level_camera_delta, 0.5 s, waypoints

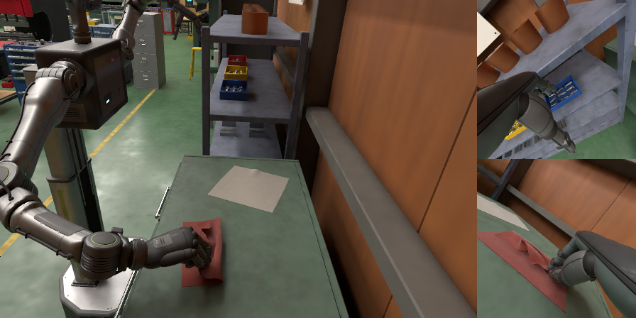R -68 598 575, 52 82 23, 75 -57 33, 0, tips 19 46 148, 29 59 149, 5 57 148, -12 51 67, -26 50 60. L -248 210 1698, 0 100 0, -100 0 2, 114, tips 18 13 147, 25 -124 148, 5 -125 149, -15 -125 145, -33 -123 122. Camera 1707, 2 47 88, 100 -5 0

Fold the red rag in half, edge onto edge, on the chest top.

R496499479499503500500t502527489i496488495m501491495r500499500l500500500 L500500500500500500500t500500500m500500500
